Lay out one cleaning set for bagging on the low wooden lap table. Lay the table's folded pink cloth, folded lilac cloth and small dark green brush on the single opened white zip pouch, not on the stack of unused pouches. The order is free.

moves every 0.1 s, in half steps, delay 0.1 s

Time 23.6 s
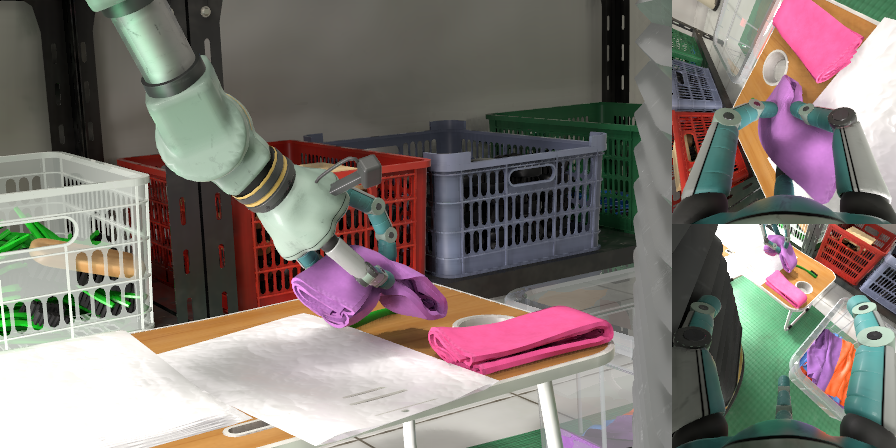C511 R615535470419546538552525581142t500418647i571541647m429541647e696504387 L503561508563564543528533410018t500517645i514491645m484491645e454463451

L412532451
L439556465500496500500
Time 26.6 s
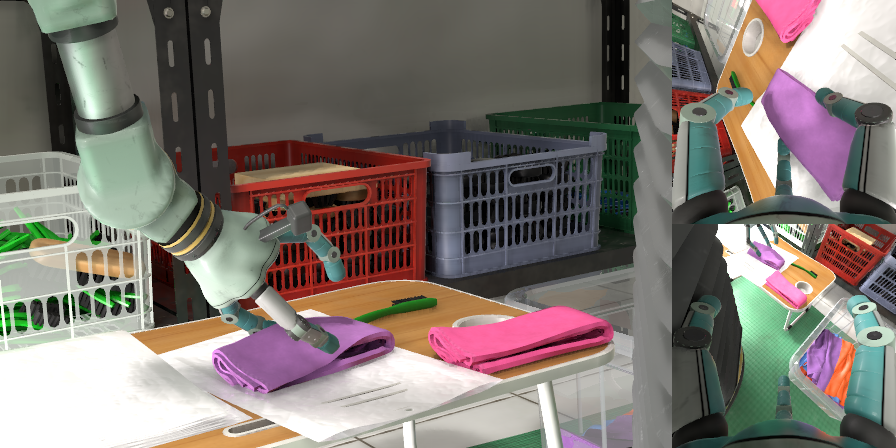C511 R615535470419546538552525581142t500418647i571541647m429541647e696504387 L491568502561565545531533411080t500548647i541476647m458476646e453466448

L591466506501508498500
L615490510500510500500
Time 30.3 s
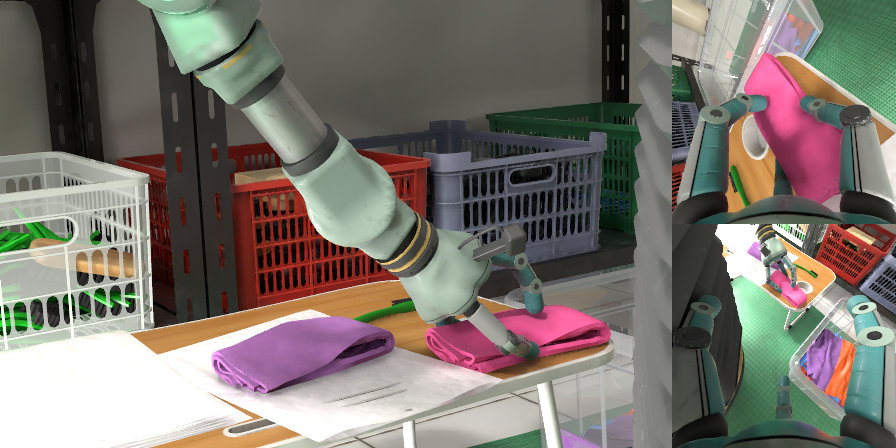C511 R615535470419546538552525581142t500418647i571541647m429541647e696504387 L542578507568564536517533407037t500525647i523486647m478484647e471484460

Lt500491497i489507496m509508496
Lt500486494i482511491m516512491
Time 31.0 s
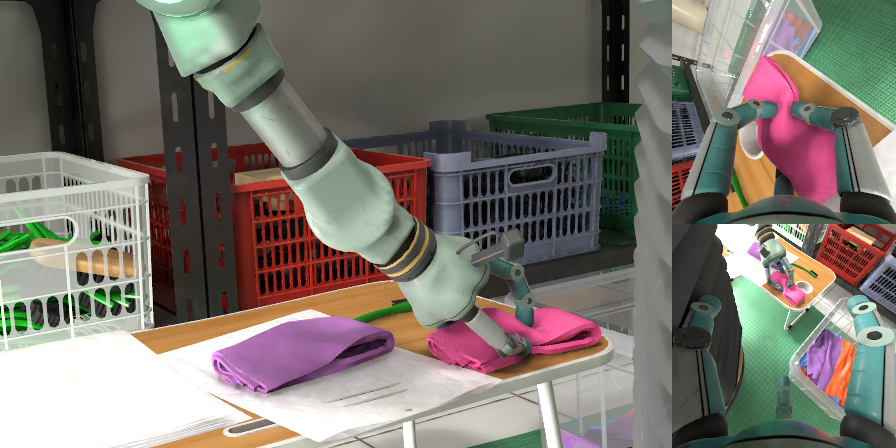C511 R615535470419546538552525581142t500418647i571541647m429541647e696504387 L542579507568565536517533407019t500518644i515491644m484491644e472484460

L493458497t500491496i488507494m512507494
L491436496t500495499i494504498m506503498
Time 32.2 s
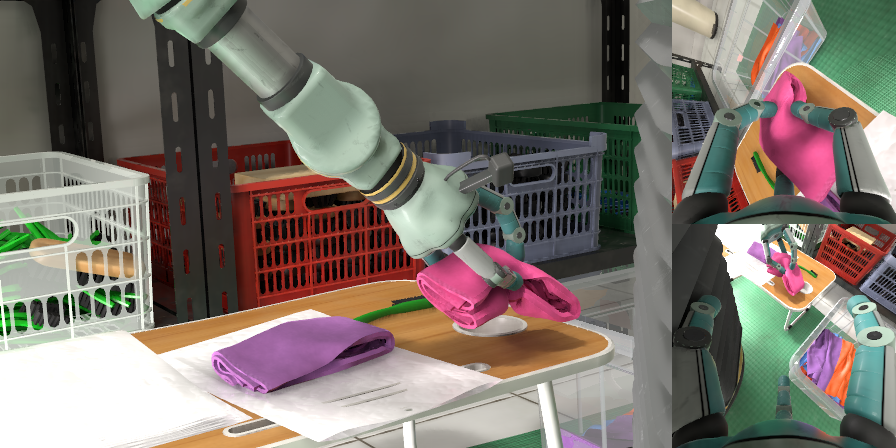C511 R615535470419546538552525581142t500418647i571541647m429541647e696504387 L539562505567565536517533407018t500517646i514491645m484491645e461473456

Lm507503497
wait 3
L478502486500498500500
L453502471500494500500
L425500453500492500500
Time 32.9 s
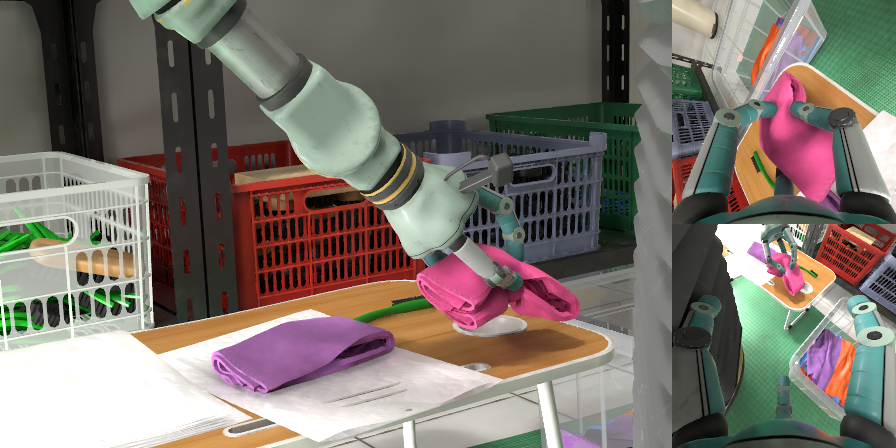C511 R615535470419546538552525581142t500418647i571541647m429541647e696504387 L538562504567565536518533407018t500517646i514491645m484491645e459472454

L407500443501490498500
L397500436503490499500
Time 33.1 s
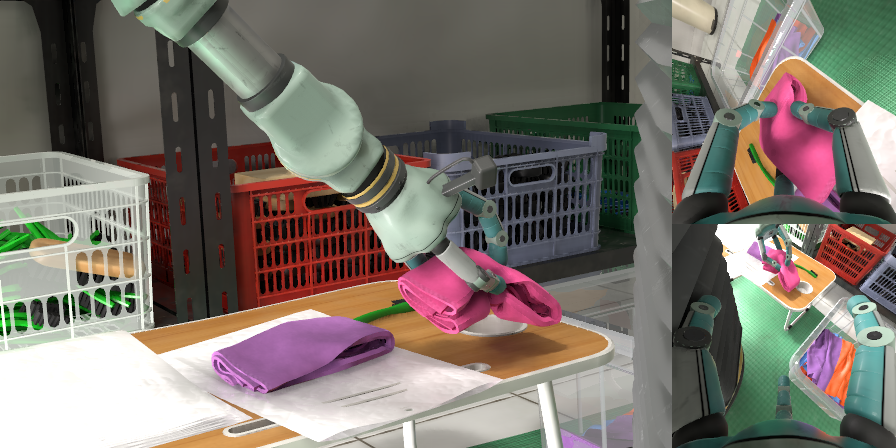C511 R615535470419546538552525581142t500418647i571541647m429541647e696504387 L531562500566565538520533408018t500517646i514491645m484491645e455470448

L394502433503488499500
L396504434500488500500
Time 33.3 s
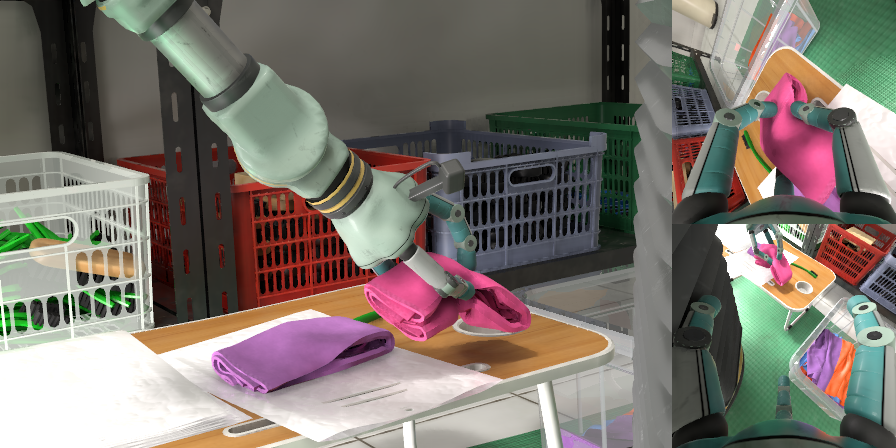C511 R615535470419546538552525581142t500418647i571541647m429541647e696504387 L522561495565564540523534409018t500517646i514491645m484491645e451467442

L399516437500488500500
L421540451e491494481
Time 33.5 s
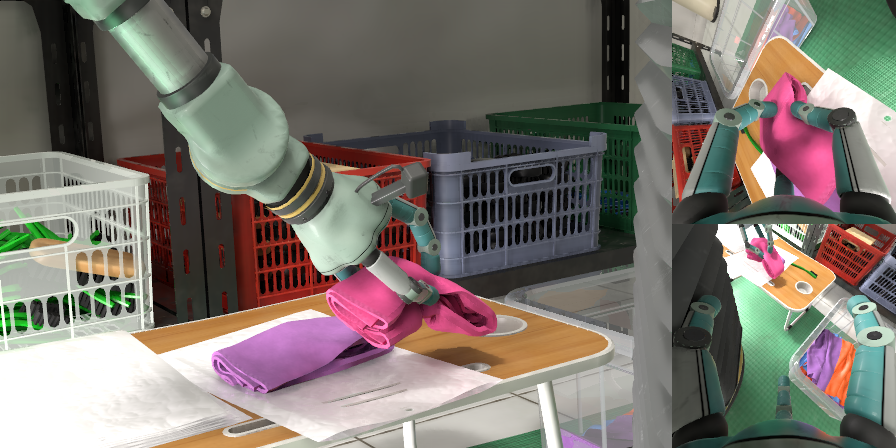C511 R615535470419546538552525581142t500418647i571541647m429541647e696504387 L513561489564564542527533410018t500517646i514491645m484491645e448464438

L447562466e508524497
L473572482500498500500
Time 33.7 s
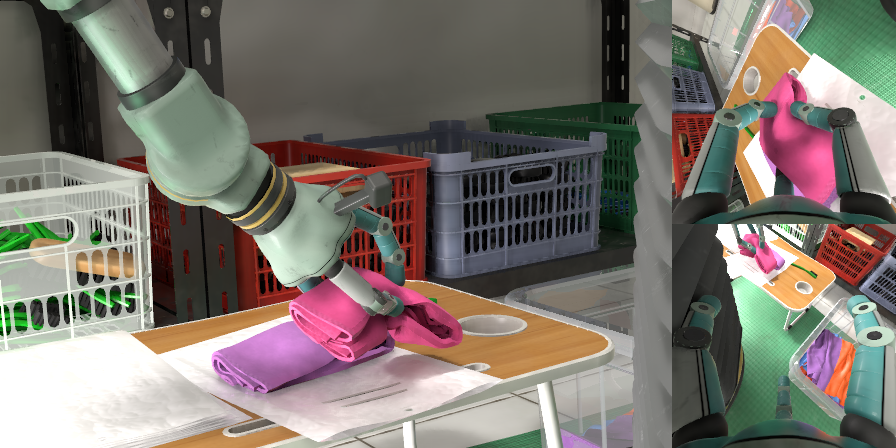C511 R615535470419546538552525581142t500418647i571541647m429541647e696504387 L507563486563564544528534410018t500517646i514491645m485491645e448463437

L484570491500498500500
L492564494
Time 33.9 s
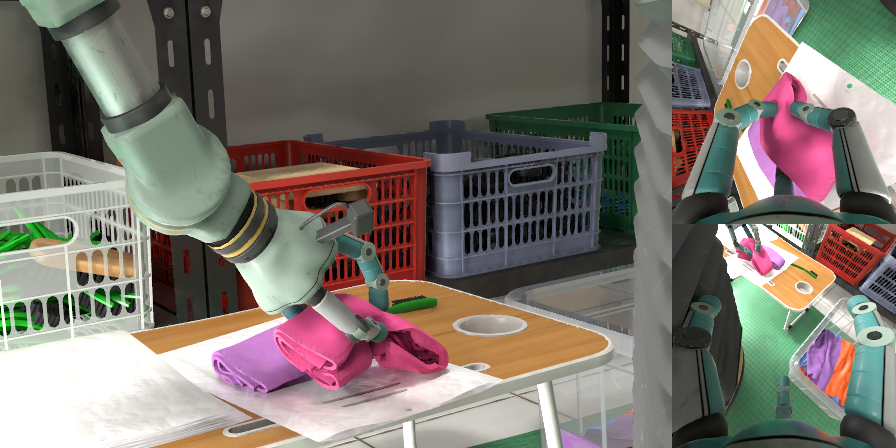C511 R615535470419546538552525581142t500418647i571541647m429541647e696504387 L504570484563564544529534410018t500517646i514491645m485491645e450469438

L495554496
Lt500499499i498502499m503502499
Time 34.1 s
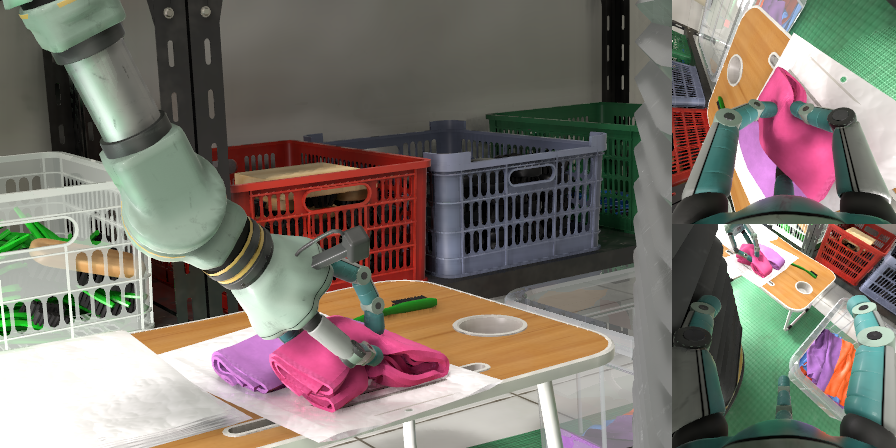C511 R615535470419546538552525581142t500418647i571541647m429541647e696504387 L503574484562564545529534411018t500517646i514491645m485491645e451471438

L502516501t500503500i502500500m499499500
L505502504t500514501i513494501m488493501
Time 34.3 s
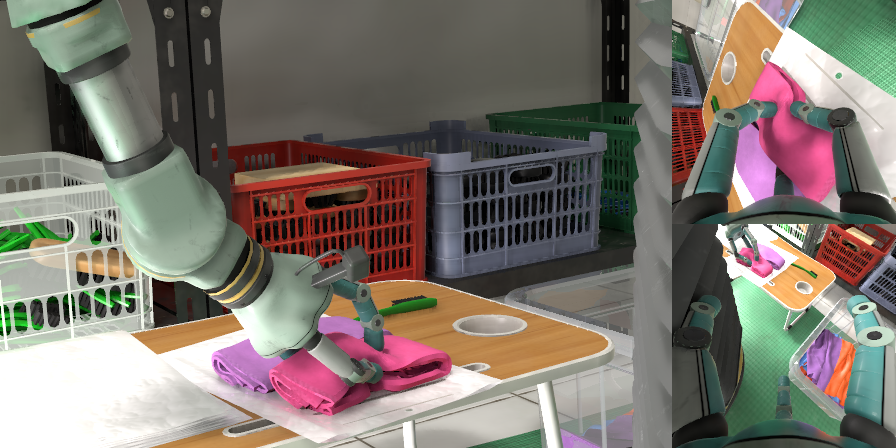C511 R615535470419546538552525581142t500418647i571541647m429541647e696504387 L503577484562564545529534411019t500518646i515491645m484491645e453474438

L507496505t500506501i506497501m495497501
L506494507t500513500i513493501m489493501
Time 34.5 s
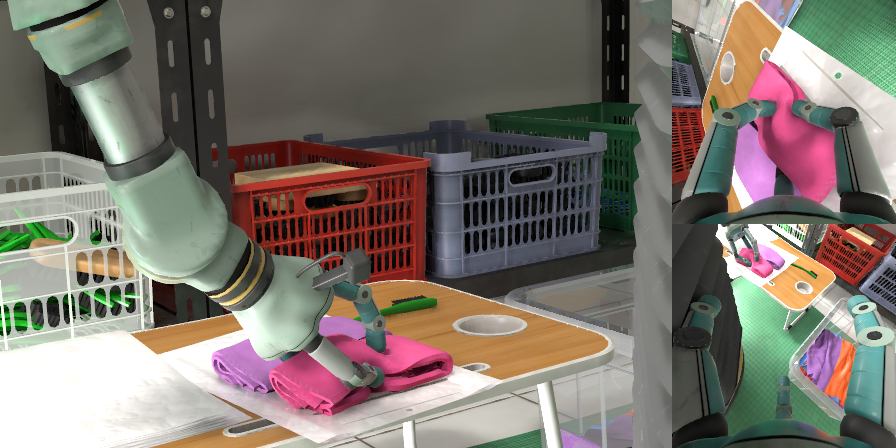C511 R615535470419546538552525581142t500418647i571541647m429541647e696504387 L504576484562564545529534411032t500525646i520488646m479488646e452474438

L507494505t500515500i514492500m487492500
L505498504t500521500i519489500m482489500
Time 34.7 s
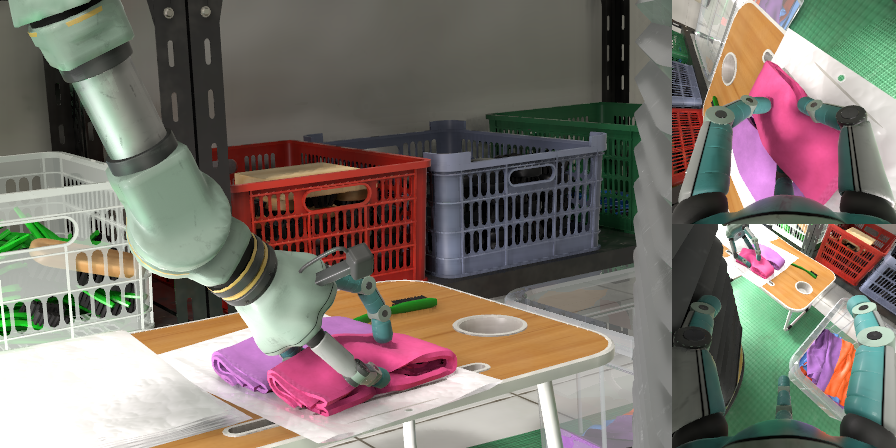C511 R615535470419546538552525581142t500418647i571541647m429541647e696504387 L504575484562564545529534411042t500529647i525486647m475486647e452473439

Li514492500
Lm491495500
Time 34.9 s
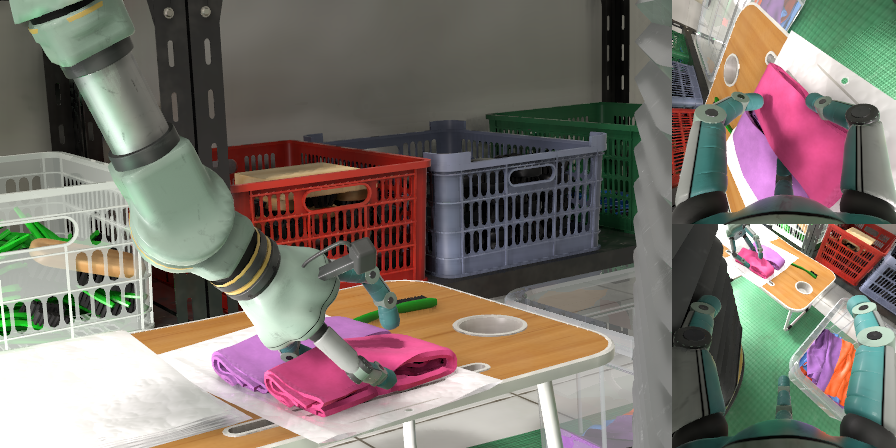C511 R615535470419546538552525581142t500418647i571541647m429541647e696504387 L505575485562564545529534411068t500543647i536479647m465479647e452473439

hold
hold
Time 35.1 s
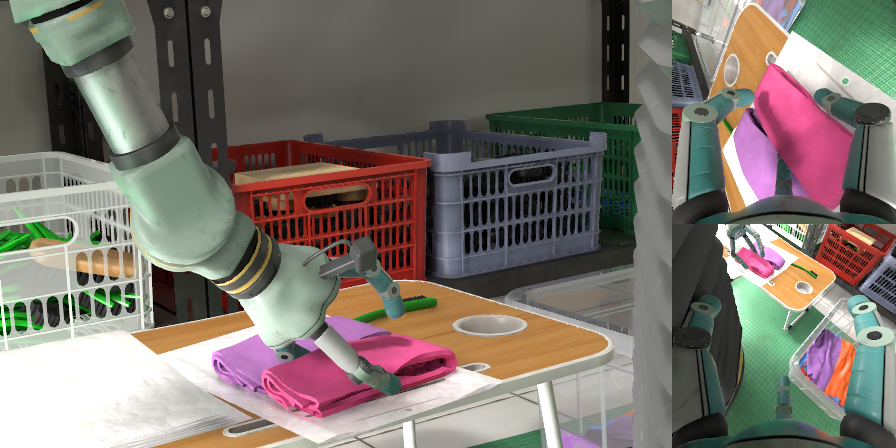C511 R615535470419546538552525581142t500418647i571541647m429541647e696504387 L505575485562564545529534411079t500548647i541476647m459476647e452473439

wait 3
L500510500
hold
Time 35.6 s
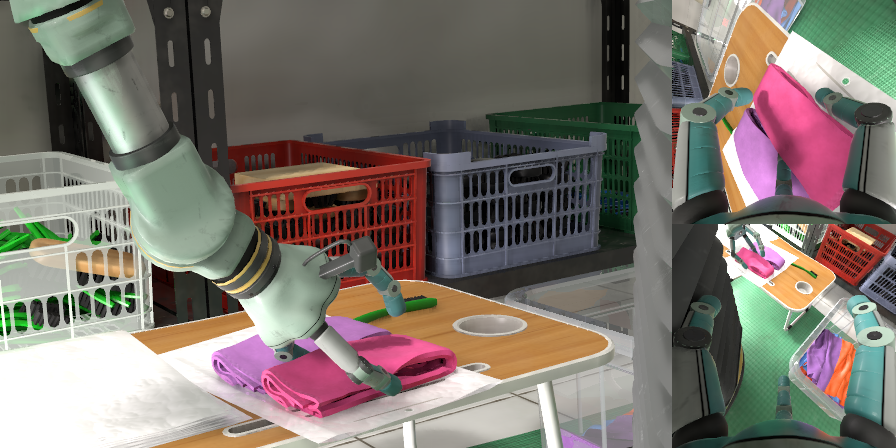C511 R615535470419546538552525581142t500418647i571541647m429541647e696504387 L505575485562564545529534411079t500548647i541476647m459476647e452473439

hold
hold
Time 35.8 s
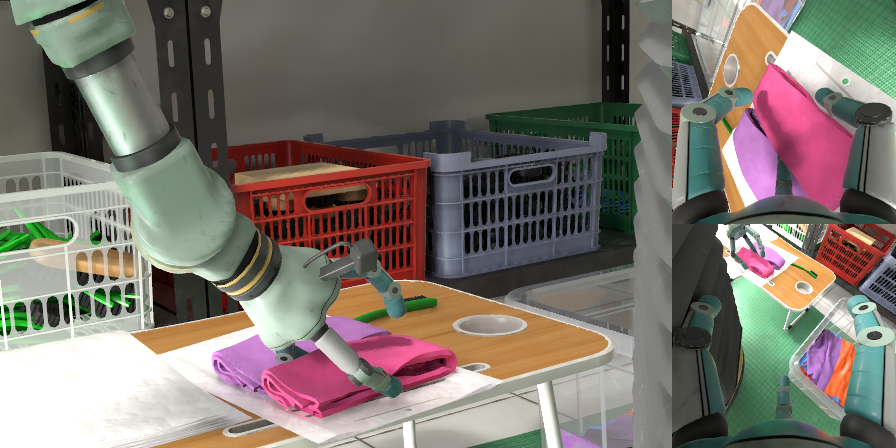C511 R615535470419546538552525581142t500418647i571541647m429541647e696504387 L505575485562564545529534411079t500548647i541476647m459476647e452473439

L496476498
L494446498t500499500i499501500m501501500
L493422512t500495499i494503499m506503499
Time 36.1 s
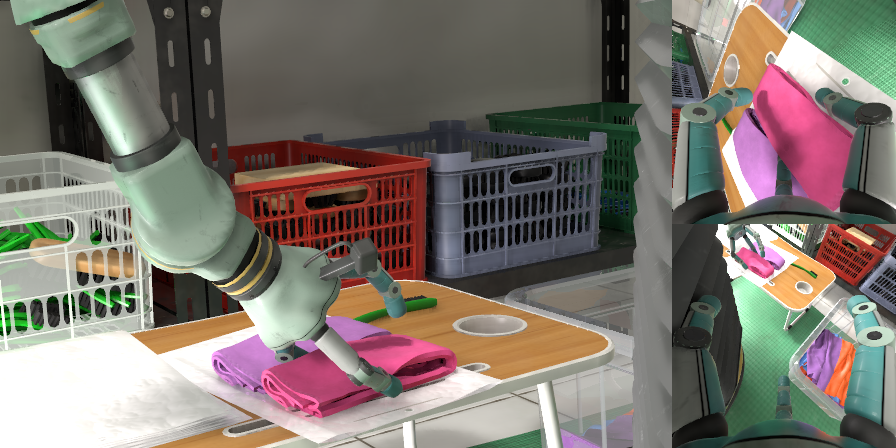C511 R615535470419546538552525581142t500418647i571541647m429541647e696504387 L505573485562564545529534411079t500548647i541476647m459476647e450469438

L497422532500498500500t500497500i497502500m503502500
L504446571498494499500t500495500i496502500m504503500
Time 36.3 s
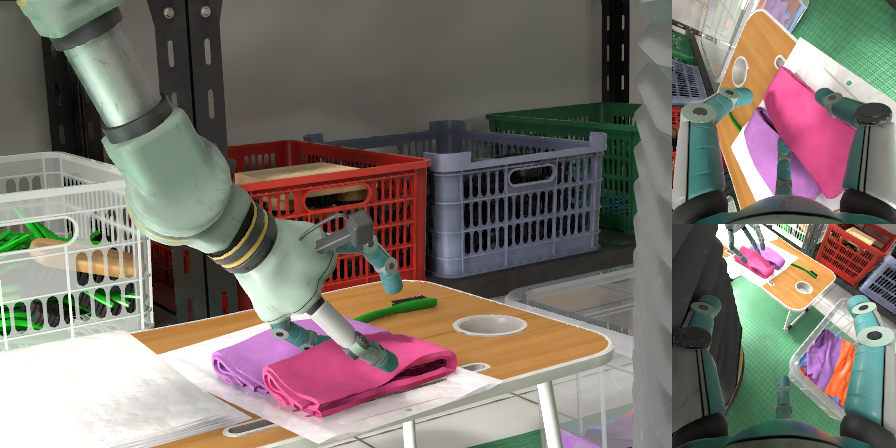C511 R615535470419546538552525581142t500418647i571541647m429541647e696504387 L504566486562565545529534411074t500545646i539478646m461477646e448463438

L512478603498492499500t500496500i495503500m505503500
L517506627497490501500t500497500i497501500m503502500
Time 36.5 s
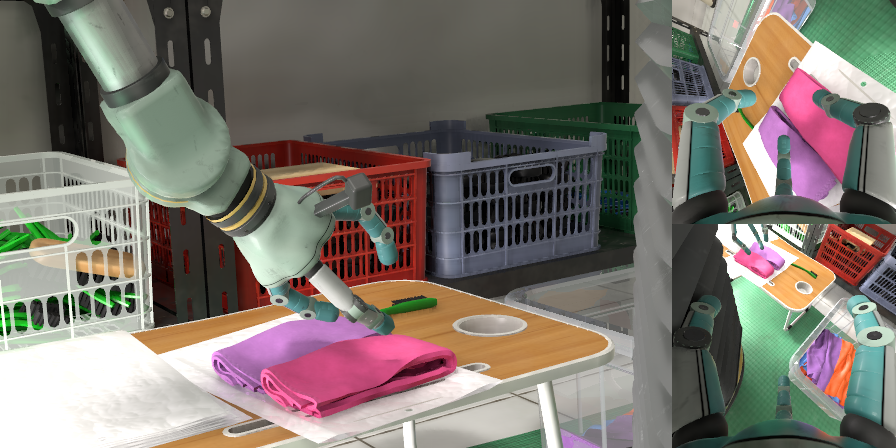C511 R615535470419546538552525581142t500418647i571541647m429541647e696504387 L504561490561565545530534411071t500544646i538478646m462478646e448461439

L521518635497490501500t500492500i496502500m504502500
L521522639497490501500t500495500i496502500m504502500
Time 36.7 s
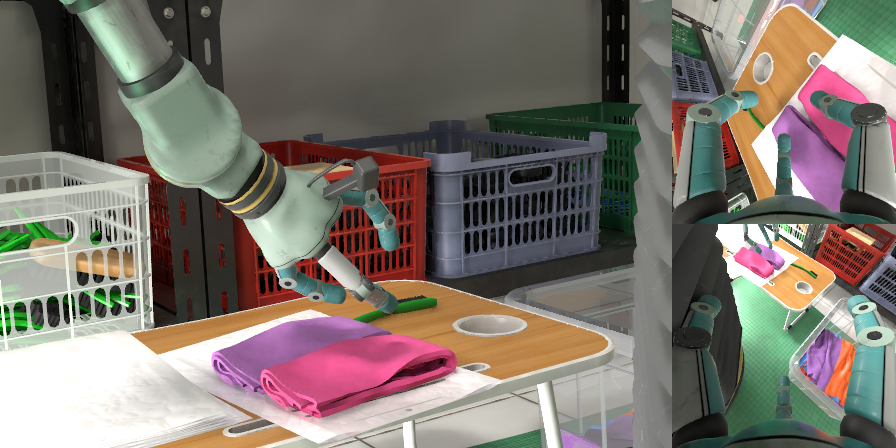C511 R615535470419546538552525581142t500418647i571541647m429541647e696504387 L506561500560565546533533411065t500541646i535480646m465480646e450463443

L519524639497490501500t500492500i493505500m507504500
L520524637499490502500t500499500i498501500m502501500
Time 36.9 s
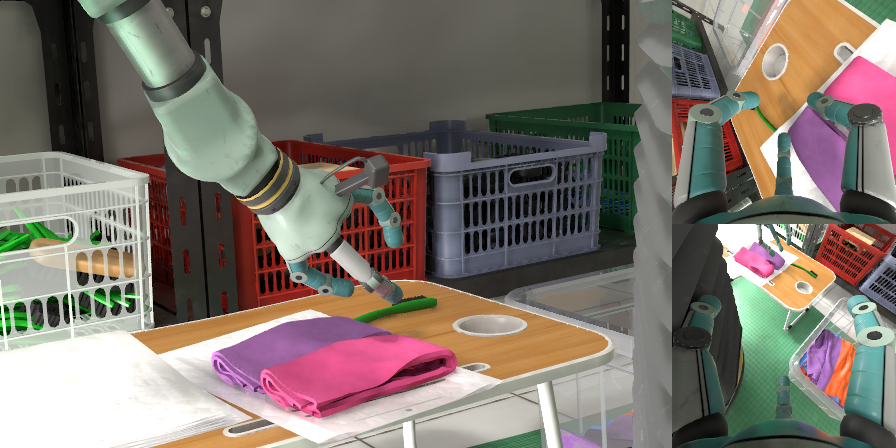C511 R615535470419546538552525581142t500418647i571541647m429541647e696504387 L508562512559566548535532412060t500537647i533480646m467481646e454466450

L518524630499490502500t500494499i493504499m507504499
L516520609499492502500t500495500i496502500m504502500
